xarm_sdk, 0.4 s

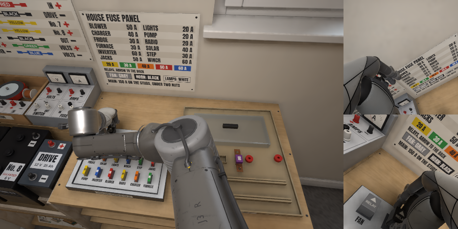R 724 85 69, 3 -1 -100, 99 -11 3, 23, tips 15 31 134, 25 70 136, 7 70 136, -11 47 60. L 688 71 619, 0 0 -100, -100 0 0, 104, tips 9 10 133, 25 -112 135, 7 -113 135, -11 -113 131. Base. Camera 257 -187 711, 65 4 -76, 2 -100 -3
right.set_servo_cartesian([723.8, 85.5, 68.9, 178.3, 0.1, 83.8])
right.set_gripper_position(189)
right.move_thumb(15.3, 30.9, 134.0)
right.move_index(25.2, 70.0, 135.6)
right.move_middle(6.9, 70.2, 135.5)
right.move_ring(-10.7, 46.9, 60.3)
left.set_servo_cartesian([688.4, 71.2, 618.8, 179.9, 0.0, -90.0])
left.set_gripper_position(850)
left.move_thumb(8.8, 9.9, 133.1)
left.move_index(24.9, -112.5, 134.8)
left.move_middle(6.5, -112.6, 135.3)
left.move_ring(-11.3, -113.2, 131.3)
base.move(0.0, 0.0, 0.0)

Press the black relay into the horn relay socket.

right.set_servo_cartesian([723.5, 85.6, 64.2, 178.1, 0.2, 83.8])
right.set_gripper_position(68)
right.move_thumb(15.3, 46.0, 129.3)
right.move_index(24.3, 62.9, 133.4)
right.move_middle(6.5, 63.1, 133.1)
right.move_ring(-10.7, 46.2, 60.6)
left.set_servo_cartesian([688.3, 71.0, 618.9, 179.9, 0.1, -90.0])
base.move(0.0, 0.2, 0.0)
